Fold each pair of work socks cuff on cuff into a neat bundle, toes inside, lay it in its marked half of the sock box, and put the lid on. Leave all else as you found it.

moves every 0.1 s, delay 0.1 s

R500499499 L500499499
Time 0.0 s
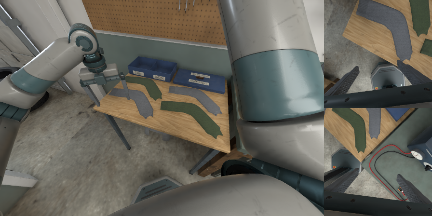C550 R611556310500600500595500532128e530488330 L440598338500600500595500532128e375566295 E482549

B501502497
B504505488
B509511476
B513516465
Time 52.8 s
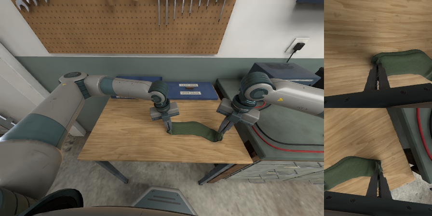C547 R567618319502600499584497446005e644560289 L509634331524597502596476512005e409569338 E506546

R457512519494486490500e446492560 L499499498501502492500
R461523516495487490500e448495551 L499499498501501493500
R469530512497491493500
R477531509
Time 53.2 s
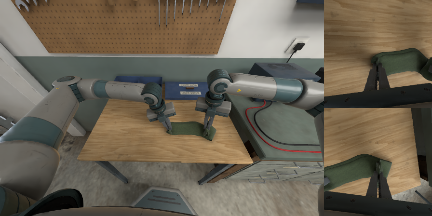C547 R554624325515599493590484460005e625558307 L509633330532595503594468510005e403571336 E506546

R484522506
R487511504501500501508
R486502505502500503500
R483499506503500506500
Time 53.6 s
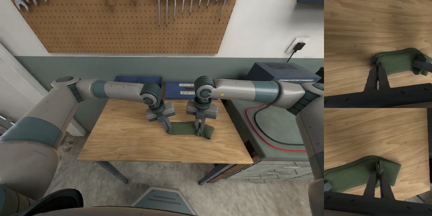C547 R548630328515599493591484461013e620562311 L509633330532595503594468510005e403571336 E506546

R480498508504500508500
R479495510504500508509
R486479506503500508500
R497463501503500507511
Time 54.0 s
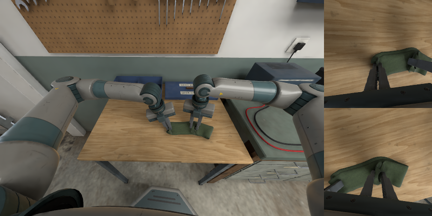C547 R542628331506600497592494461022e620562311 L509633330532595503594468510005e403571336 E506546

R513454494503500506500
R526455488502500504508 L501498499
R537464482 L506489499500502503500
R544472480e539482463 L514478500500503506500
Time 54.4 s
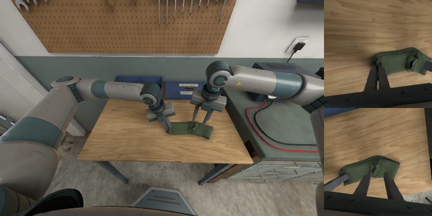C547 R551612327500600501592501461041e630555304 L510631330530595502595470509005e404570336 E506546

R550481479 L524466502501504510500
R554486479 L532460502501505513500
R555490477 L538461503501507516500
R555491476499500500504 L542466503501510517500
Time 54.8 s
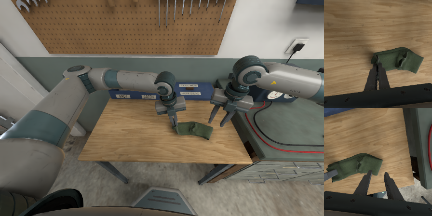C547 R567608321499600500592501461041e645552287 L519621332517599502599483503005e424558342 E506546

R555492475 L545474501501511518500
R554492475500500499497 L547482499501511518500
R552492476500500499500 L544490496502512518500
R551492476 L539498493503513517500
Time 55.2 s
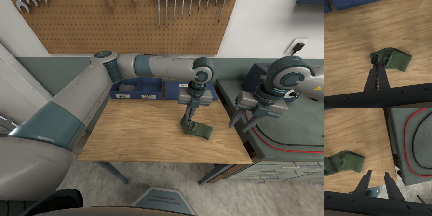C547 R589605311499600500592501461042e657553266 L537614332491600501599509487005e455548342 E506546

R549492477 L534506492504514517500
R547492479 L531514491504513516500
R541494482 L531522490503510513500
R533495485 L532529489502507508500e555514477
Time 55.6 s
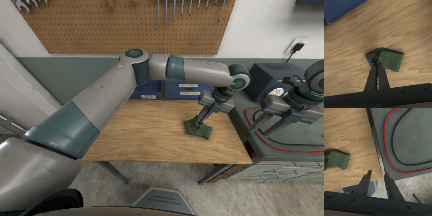C547 R604603305499600500592501461042e663553246 L548618329475596507593526475005e480547335 E506546

R520496490 L530533490501504504500
L526531491
L519521494501501498500
L514511495500501496514
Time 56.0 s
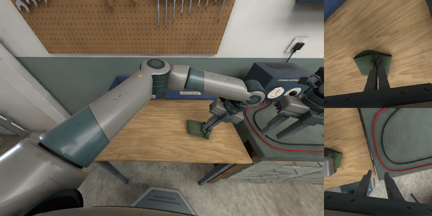C547 R609602303500600500592500461042e664552241 L558629326472596508591529472011e493552329 E506546

L514503495499500494508
L517499493497500491500
L521497492497500488500
L521496492496501487512
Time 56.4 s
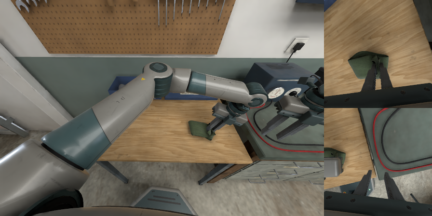C547 R609602303500600500592500461042e664552241 L564629324480598506594520471013e492554329 E506546

L514489494495507487500
L505481497495513487511
L497479500496517489500
L493482501497520492511e477495511
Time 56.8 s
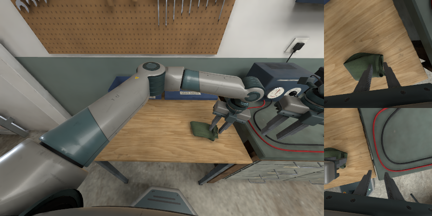C547 R609602303500600500592500461042e664552241 L567624323496600502591504459036e485554333 E506546

L492488502498521496500e484495507
Re500497499 L492493502499522499511
L492496502499522500500
L491497502500523500512
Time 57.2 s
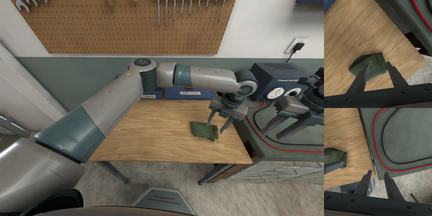C547 R609603303500600500592500461042e664552240 L565622324500600500577500436058e480553335 E506546

L490498502500523500500
L489498503500523500511
L489498503500522500500
L489498503500522500511
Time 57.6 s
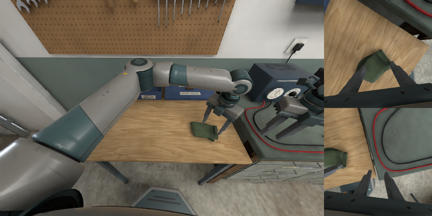C547 R609603303500600500592500461042e664552240 L562621326500600500555500417081e477553337 E506546

L489498503500522500500
L489498503500523500511
L491498503500523500500
L492498502500523500511
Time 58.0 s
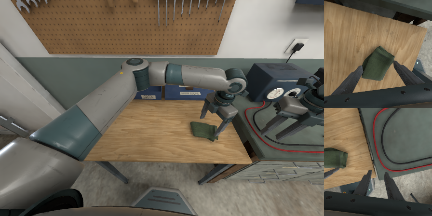C547 R609603303500600500592500461042e664552240 L558621327500600500530500405103e474554338 E506546

L493499503500522500500
L493499502500522500505
L492501502500522500500
L491502502500523500504
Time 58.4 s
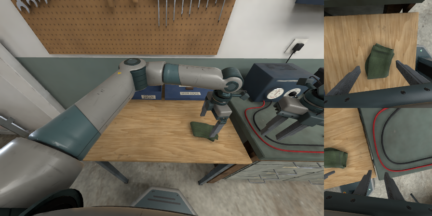C547 R609603303500600500592500461042e664552240 L555621328500600500499500400123e471554339 E506546

L492503502500523500500
L493503501501523500505
L495503501501522500500
L497504500500521500500e501500500
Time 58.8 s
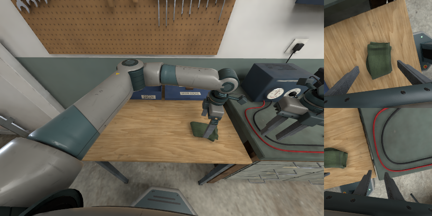C547 R609603303500600500592500461042e664552240 L554623329500600500470500404128e469555339 E506546

L498503500500514500500
L499501500500507500500
L499499499
hold
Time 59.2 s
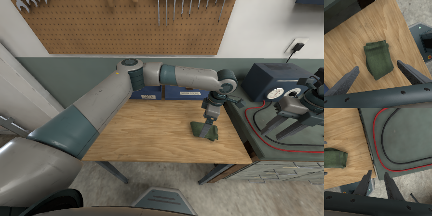C547 R610603303500600500592500461042e664552240 L553623329500600500461500408128e469555339 E506546

hold
hold
L502507497500495500500
L504515494500491500500
L504522494500491500500
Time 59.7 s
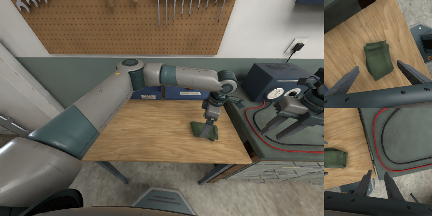C547 R610603303500600500592500461042e664552240 L555627328500600500468500405128e470556339 E506546

L501523497501494500497
L499522498
L499518499500499500460
L500512498500500500460
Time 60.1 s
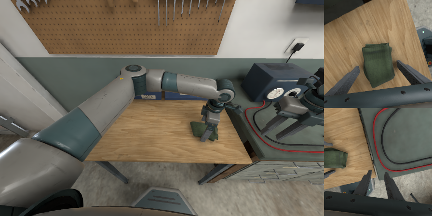C547 R609603303500600500592500461042e664552240 L555634328500600500471500404095e471561339 E506546

L500506499500500500460
L499503498500500500490
L499503498499500500490
L499503498499500500490
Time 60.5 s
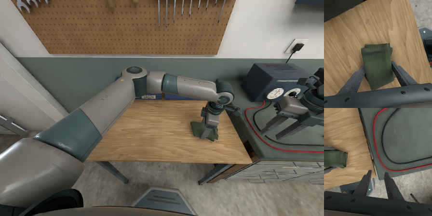C547 R610603303500600500592500461042e664552241 L555635328500600501472501404085e471562339 E506546

hold
L498503498499500500490
L499503498499500500490
L498503498498500500490
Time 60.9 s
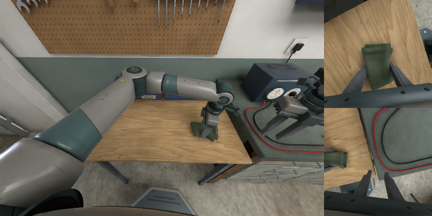C547 R610603303500600500592500461042e664552241 L555635328500600502472502404065e471562339 E506546

L498503498498500500490
L498503498498500500490
L498503498499500501490
L498503498499500501490
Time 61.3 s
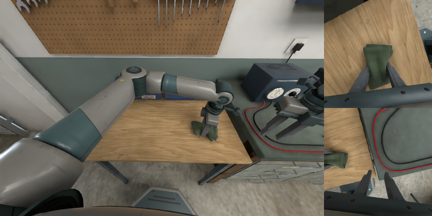C547 R610603303500600500592500461042e664552241 L555635328500600501472501404046e471562339 E506546

L498503497499500501490
L498503497499500500490
L498503497499501500490
L499503498498500500490
